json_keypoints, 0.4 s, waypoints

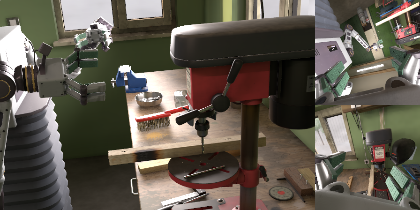R 437 -519 482, 99 15 -7, 11 -90 -42, 112. L 379 141 423, -20 -98 -7, 98 -20 9, 112. Camera 484 -1432 752, 9 92 -37, 99 -12 -6
{"right": {"points": [319.2, -537.7, 490.5, 430.2, -459.9, 509.6, 444.7, -578.9, 454.5]}, "left": {"points": [402.7, 258.1, 431.3, 443.5, 127.4, 428.8, 314.7, 154.1, 417.1]}}

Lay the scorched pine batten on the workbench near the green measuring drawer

{"right": {"points": [319.3, -537.7, 404.2, 430.3, -459.8, 423.3, 444.8, -578.9, 368.2]}, "left": {"points": [402.7, 258.1, 344.5, 443.4, 127.3, 341.9, 314.7, 154.1, 330.2]}}
